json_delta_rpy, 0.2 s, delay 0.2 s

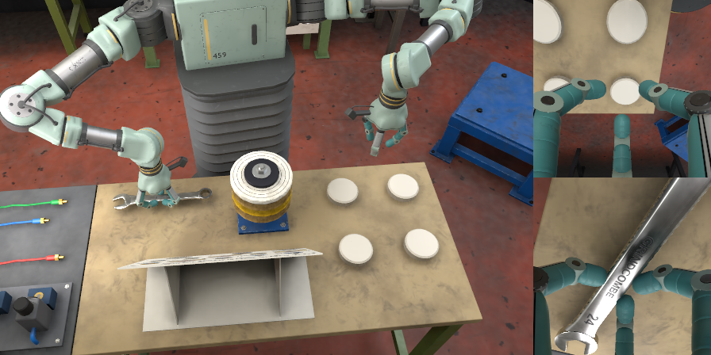R 313 -269 816, 3 -1 -100, 99 -11 3, 24, tips 0 -24 133, 13 12 129, -14 12 130. L 405 310 1039, 0 0 -100, -92 -40 0, 38, tips 0 27 147, 24 -13 147, -23 -13 147. Base. Camera 1101 -131 1936, -58 13 -80, 21 98 0

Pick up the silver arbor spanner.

{"right": {"position": {"x": 10.5, "y": 9.9, "z": 22.8}, "rotation": {"roll": 0.6, "pitch": 0.0, "yaw": -11.2}, "grip": 0.07}}
